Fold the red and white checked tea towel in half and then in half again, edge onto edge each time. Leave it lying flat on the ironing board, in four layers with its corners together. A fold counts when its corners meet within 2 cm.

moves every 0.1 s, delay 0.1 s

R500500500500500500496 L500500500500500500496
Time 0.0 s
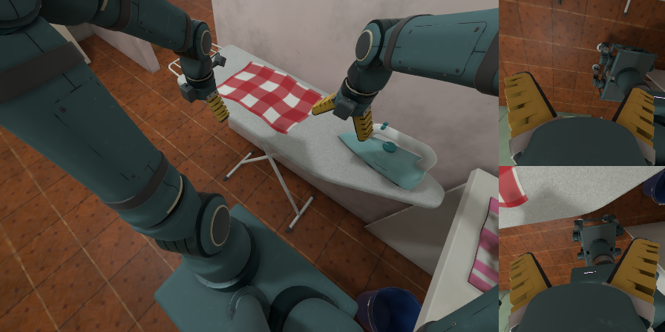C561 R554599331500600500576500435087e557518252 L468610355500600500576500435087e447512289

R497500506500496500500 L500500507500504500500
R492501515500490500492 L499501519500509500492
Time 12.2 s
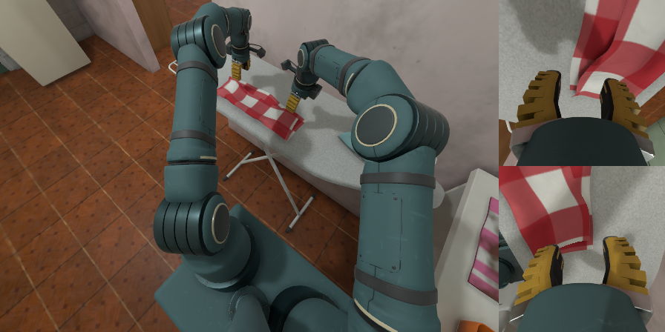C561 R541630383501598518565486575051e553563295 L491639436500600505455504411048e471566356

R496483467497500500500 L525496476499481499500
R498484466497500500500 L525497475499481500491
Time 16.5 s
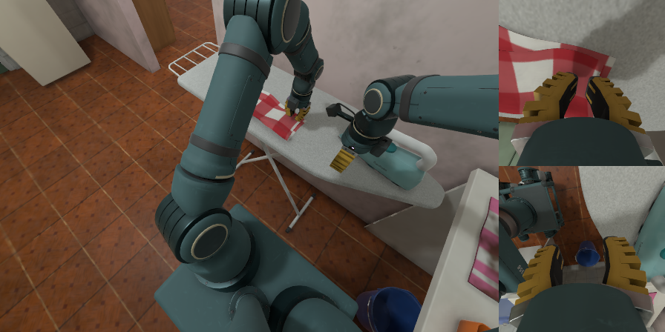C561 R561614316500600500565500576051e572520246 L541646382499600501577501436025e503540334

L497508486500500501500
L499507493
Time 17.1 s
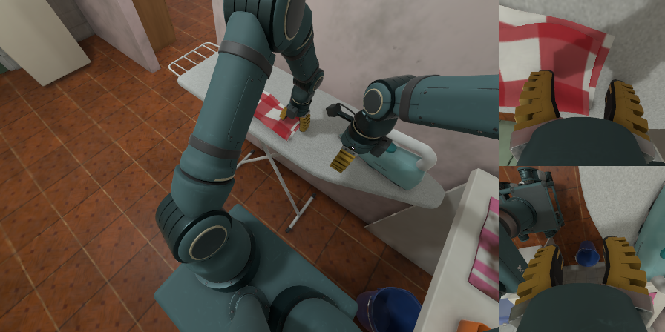C561 R561614316500600500565500576051e572520246 L540648376498600501577502436062e504538331

L498513501
L498517501500501500500
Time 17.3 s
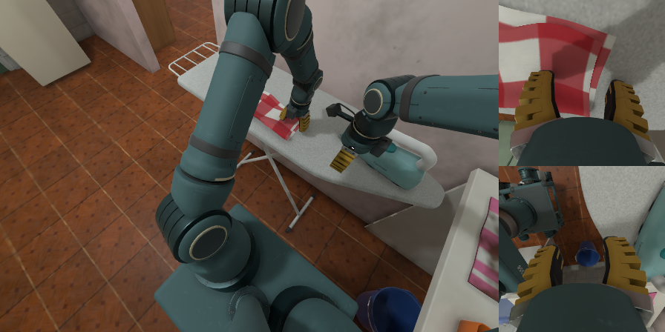C561 R561614316500600500565500576051e572520246 L540650376498600501577502436062e504538332

L499514501
L500508501
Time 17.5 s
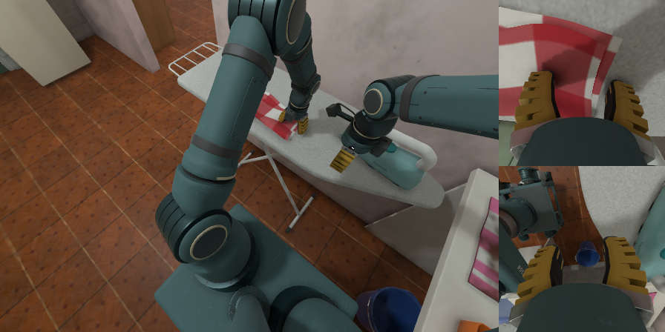C561 R561614316500600500565500576051e572520246 L540653376498600501576502435062e505540333

hold
L500507501
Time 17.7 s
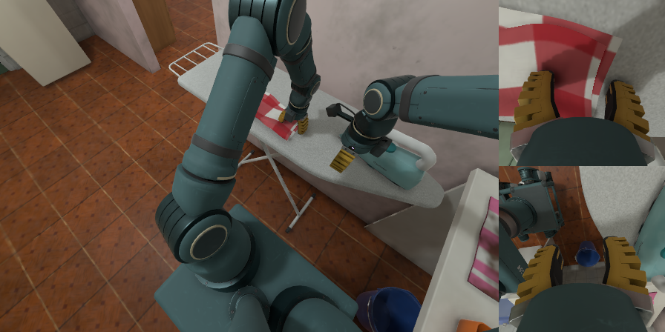C561 R561614316500600500565499576051e573520246 L540653377498600502576502435062e505541334

L500506501
L500505500500500500488
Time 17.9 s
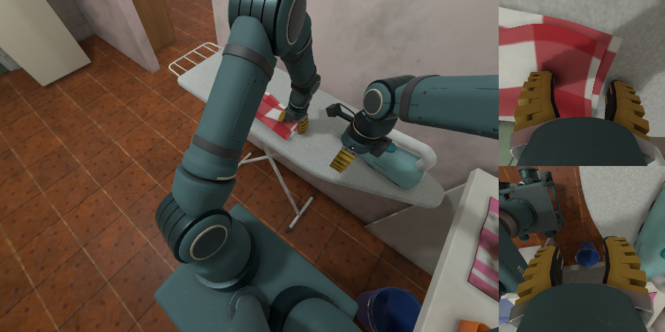C561 R561614316500600500565500576051e573520246 L540653377498600501576502435062e505541334

hold
hold
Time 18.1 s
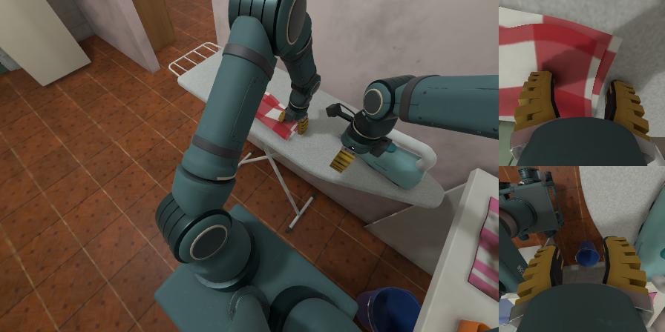C561 R561614316500600500565500576051e572520246 L540653376498600502576502436062e505540333

L500505501
hold
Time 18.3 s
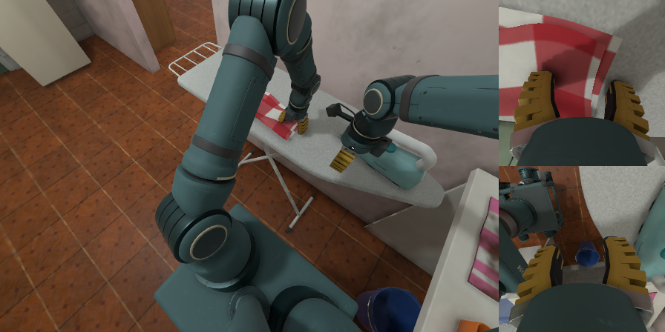C561 R561614316500600500565500576051e573520246 L540653376498600502576502436062e505540333

hold
hold
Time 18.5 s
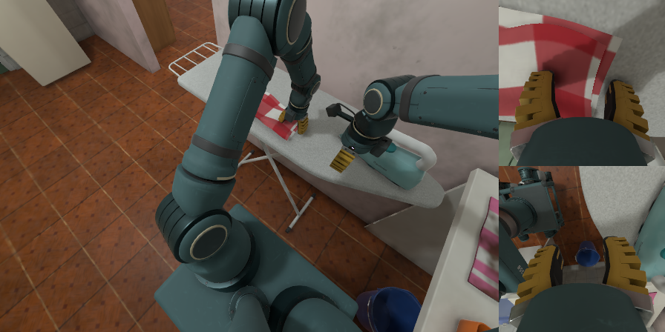C561 R561614316500600500565500576051e573520246 L540653376498600502576502435058e505540334

L500505501
L499505501500500500487
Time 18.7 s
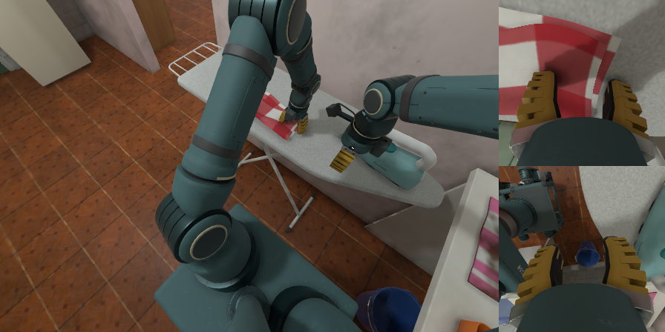C561 R561614316500600500565500576051e572520246 L540653376498600502576502435058e505540333

L498505502
L496506503500500501487
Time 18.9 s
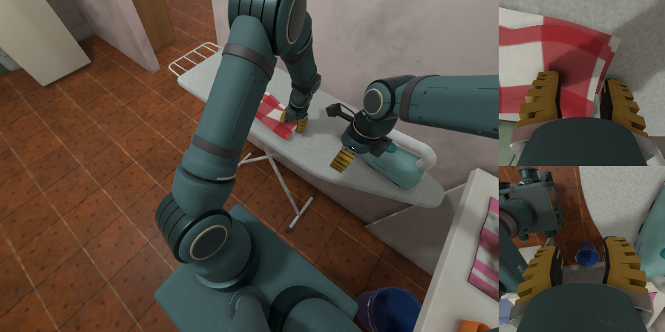C561 R561614316500600500565500576051e572520246 L540652377498600502576503435049e505540333

L495505504
L495506505500500501490
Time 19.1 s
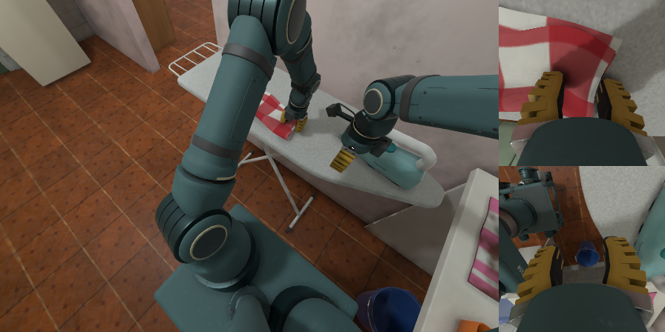C561 R561614316500600500565500576051e572520246 L539652377498600502576503435041e505540333

L493505506501500501490
L493505506501500501490
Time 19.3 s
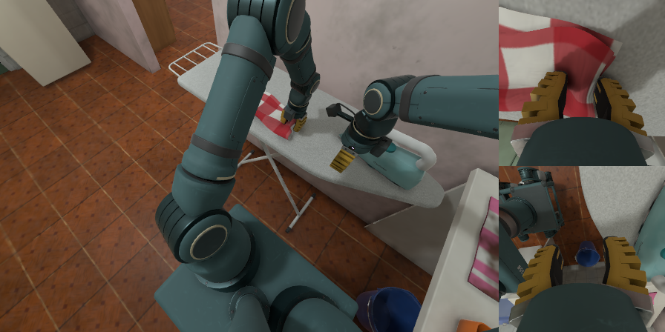C561 R561614316500600500565500576051e572520246 L539652378498600502576503435034e504540334

L492505506501499502490
L492506507501499502490
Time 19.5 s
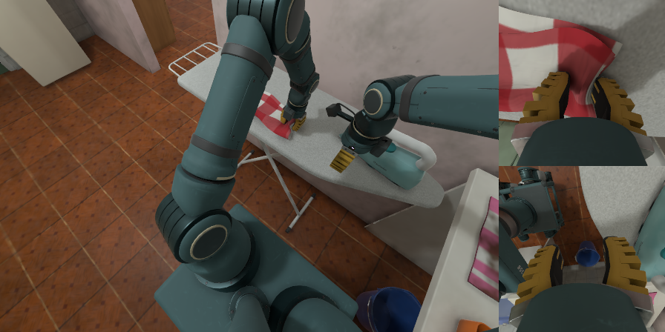C561 R560614316500600500565500576051e572520246 L538652378497600503576504435027e504540334

L493506506501500502490
L493506506502500502491
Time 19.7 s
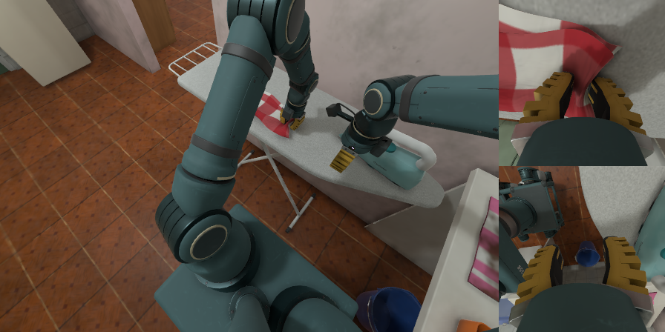C561 R560614316500600500565500576051e572520246 L537652379496600503576505435018e504540334

L492505507502499502492
L494504506501499502495
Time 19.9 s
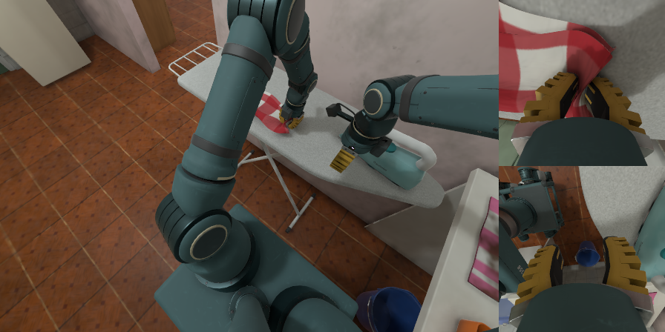C561 R560614316500600500565500576051e572520246 L536652379496600504576506435011e504540334

hold
hold
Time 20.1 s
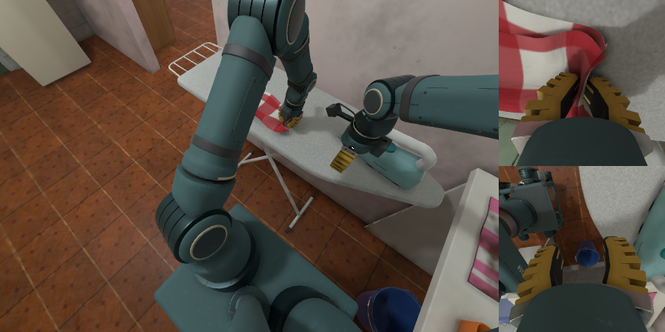C561 R561614316500600500565500576051e572520246 L535652380495600504576507435006e504540334

hold
hold
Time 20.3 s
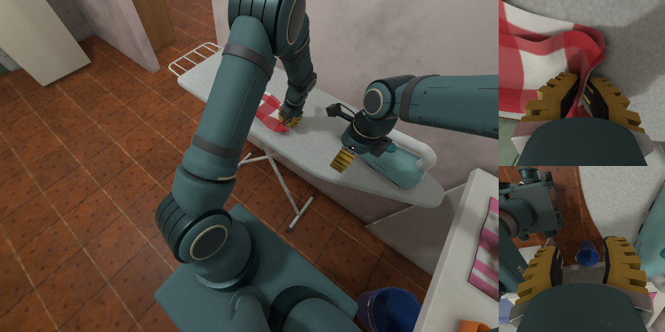C561 R560614316500600500565500576051e572520246 L535652380495600505576507435006e504540334

L496494504499500498490
L491487507497500496500
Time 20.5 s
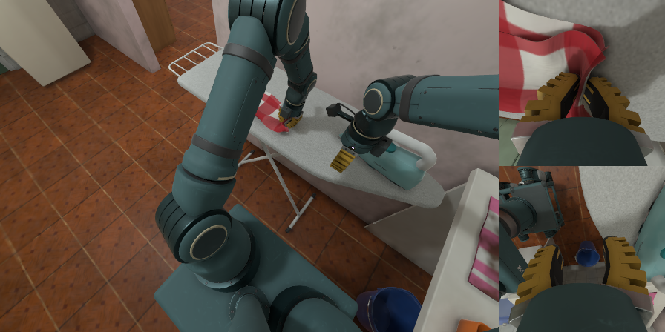C561 R560614316500600500565500576051e572520246 L535652380495600505576507435004e505540334

L487479510494500493500
L486475511493500492500
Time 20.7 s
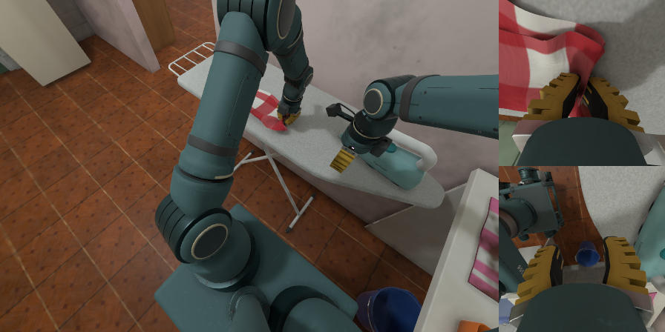C561 R561614316500600500565500576051e572520246 L533649382498600502576502435003e501539334

L485474513493500493500
L486478513495500494500
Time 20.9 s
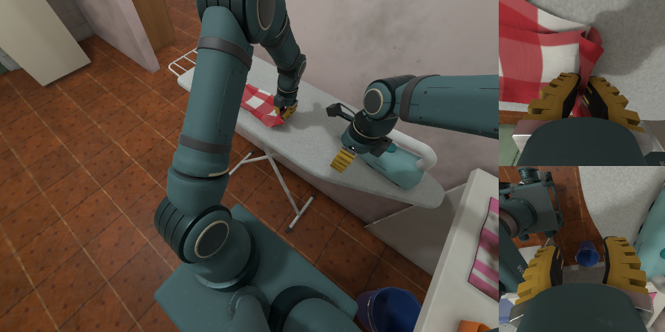C561 R561614316500600500565500576051e572520246 L530643384504600497576495435003e494538335

L491487508497500496500
hold
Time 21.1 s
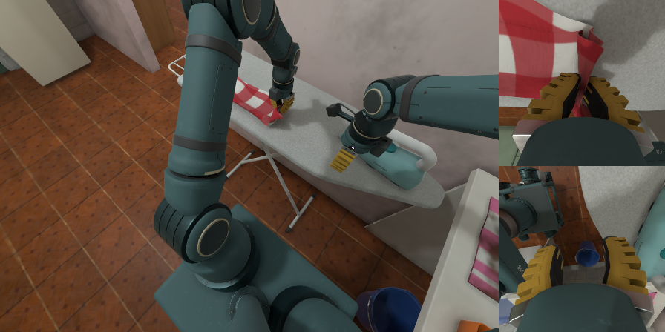C561 R561614316500600500565500576051e572519246 L527639387508599494576490436003e488537336

hold
L501500500
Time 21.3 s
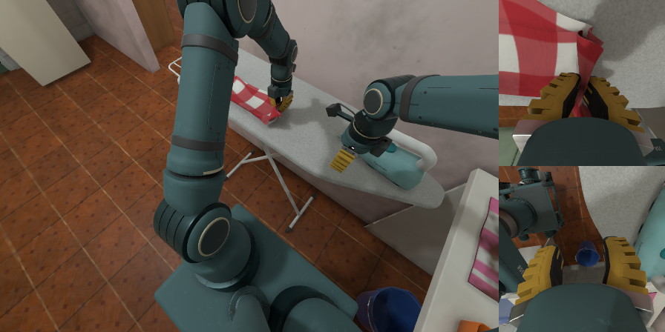C561 R560614316500600500565500576051e572520246 L527639387509599493576489435003e487536336

hold
hold
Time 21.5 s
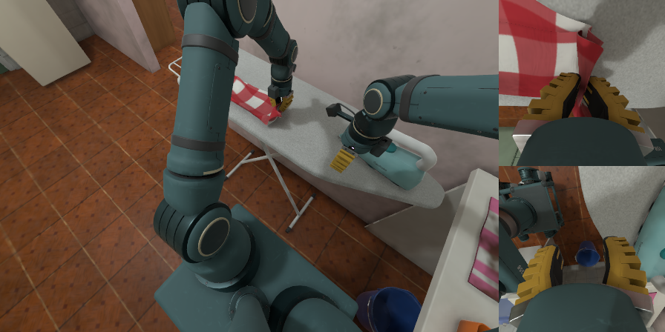C561 R560614316500600500565500576051e572520246 L527638387509599493576489435003e487536336

L493496506
L485492514501500501500
L475492522501500502500
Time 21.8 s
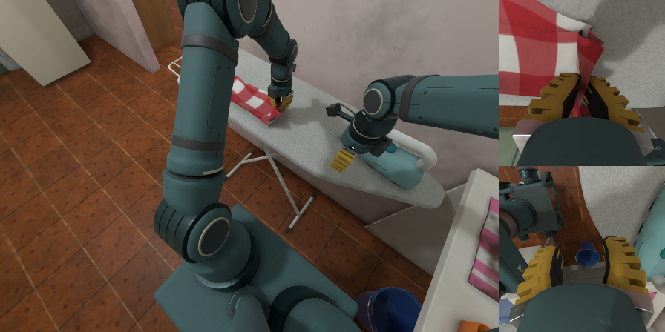C561 R560614316500600500565500576051e572520246 L526638388509599493576489435003e486536336

L470496526501500502500
L468500528502500502500
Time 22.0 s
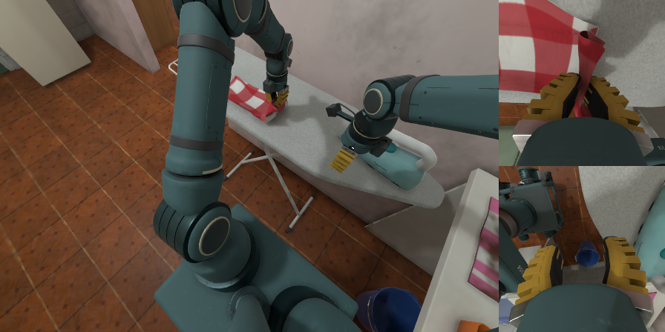C561 R561614316500600500565500576051e572520246 L521636392507600494576490435003e484537337

L468503528502501502500
L468506528502501502500
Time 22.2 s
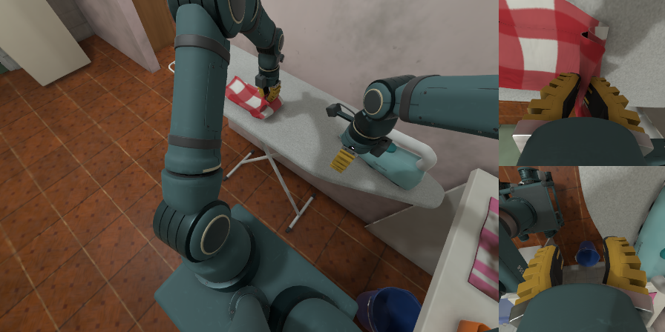C561 R561614316500600500565500576051e572519246 L514636398506600495576492435003e482538339

L469508527502500502500
L469510527502500503500
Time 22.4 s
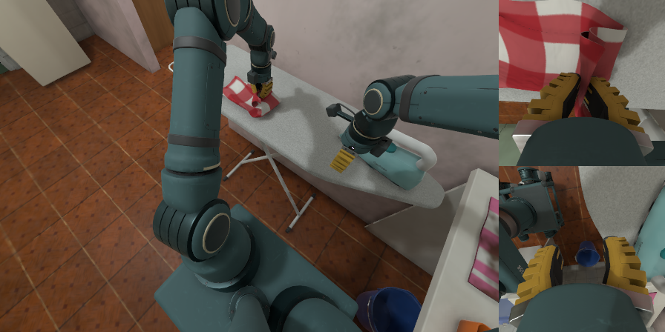C561 R561614316500600500565500576051e572520246 L508637404505600496575494434003e480541341

L469511527
L469512527502500502500
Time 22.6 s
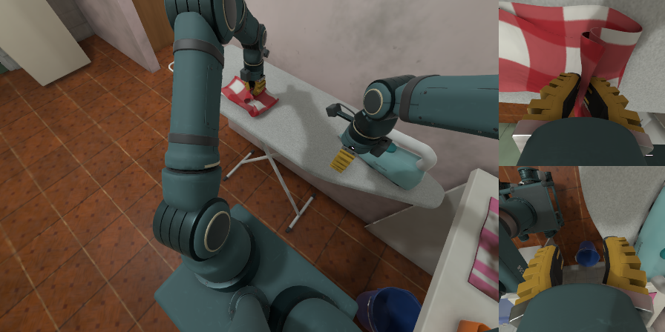C561 R561614316500600500565500576051e572519246 L501639410503600497575496434003e479544344

L469513527502500502500
L475511522
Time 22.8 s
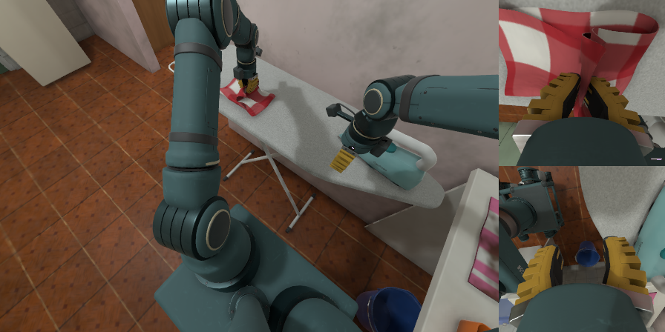C561 R560614316500600500565500576051e572519246 L494641416501600498575498434003e477548347

L481509517501500501500
L489505510
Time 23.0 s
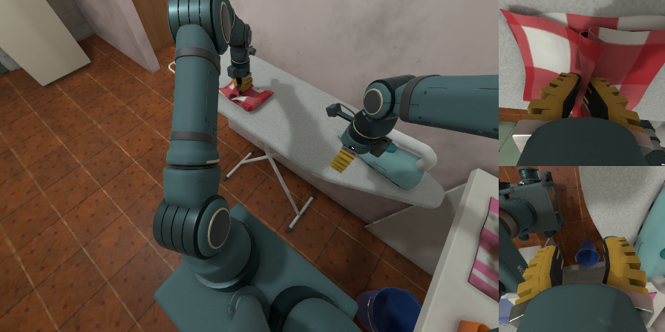C561 R561614316500600500565500576051e572519246 L489644421500600499575499434003e475553349

hold
hold
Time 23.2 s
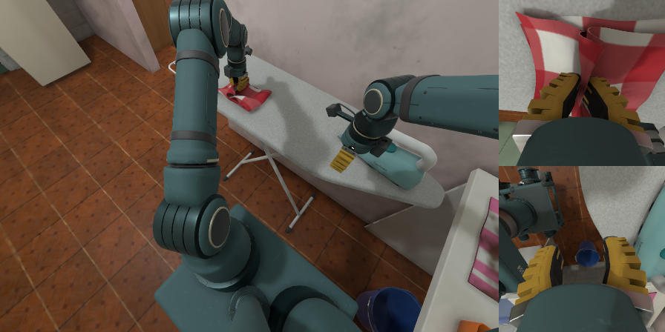C561 R561614316500600500565500576051e572520246 L486645423500600499575500434003e475555351

hold
hold
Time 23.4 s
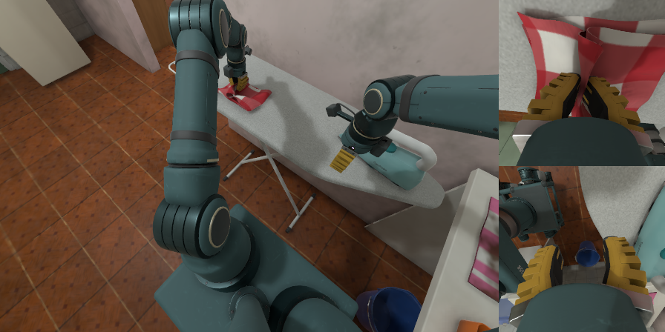C561 R560614316500600500565500576051e572520246 L486645423500600499575500434003e474555351

L492503507
L486506512501500500540
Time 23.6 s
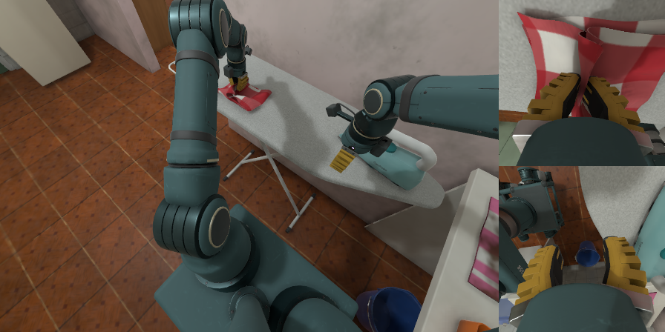C561 R560614316500600500565500576051e572520246 L486645423500600500575500434003e475555351

L488506509501500500540
L496503503500500500540
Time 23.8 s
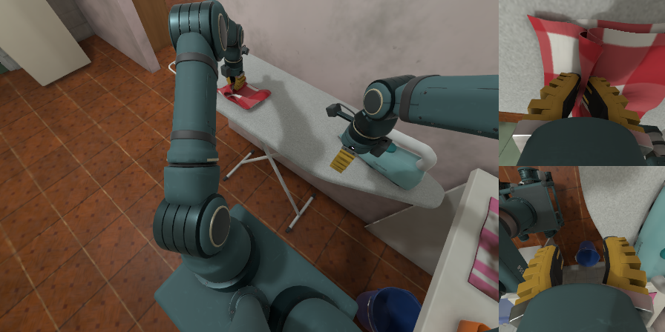C561 R561614316500600500565500576051e572520246 L482647426500600500575500434004e473557352

L501499500500500500540
L500500500500500500522
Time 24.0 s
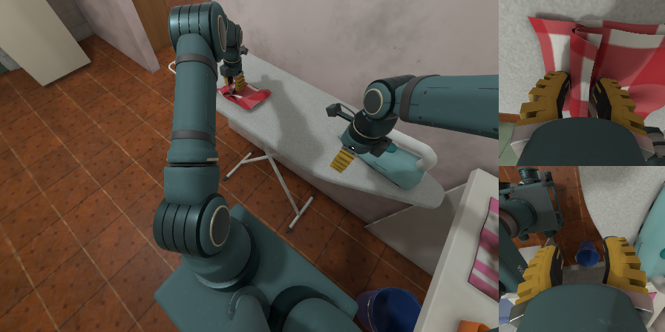C561 R561614316500600500565500576051e572520246 L482647427500600500575500434046e473558353

hold
L499501501
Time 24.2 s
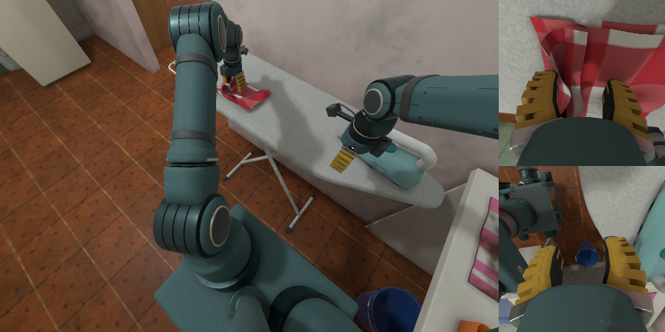C561 R561614316500600500565500576051e572520246 L482647427500600500575500434056e473558353

L494504506
L487508511
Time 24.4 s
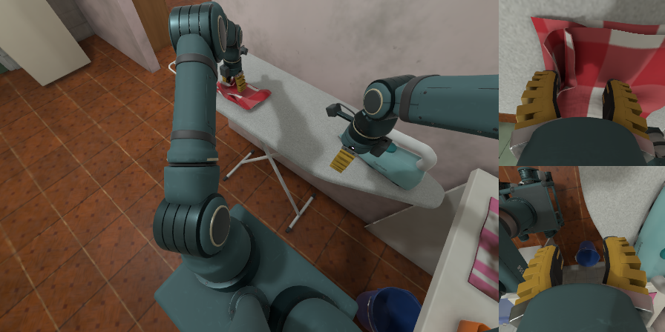C561 R560614316500600500565500576051e572520246 L482647427500600500575500434056e473559353

L482509514
L482505515
